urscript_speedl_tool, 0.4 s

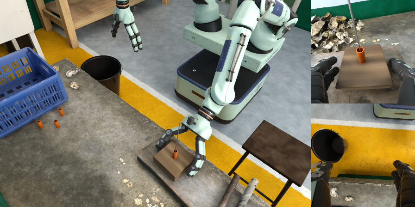R -142 635 1041, 0 100 0, 74 0 -67, 152, tips 0 -92 177, 15 90 178, -15 90 178. L 88 737 423, -56 59 -58, -69 6 72, 135, tips 0 80 177, 15 -78 178, -15 -78 178. Camera 806, 1 73 68, 100 -2 0

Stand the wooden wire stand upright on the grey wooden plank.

speedl(in_tool([0.000, 0.000, 0.000, 0.00, 0.00, 0.00]), a=5) # right
rq_move(0) # right
set_thumb([0.000, 0.000, 0.000]) # right
set_index([0.000, 0.000, 0.000]) # right
set_middle([0.000, 0.000, 0.000]) # right
speedl(in_tool([0.002, 0.000, -0.010, 0.00, 0.00, 0.00]), a=5) # left
rq_move(27) # left
set_thumb([0.000, -0.003, 0.000]) # left
set_index([0.000, 0.000, 0.000]) # left
set_middle([0.000, 0.000, 0.000]) # left
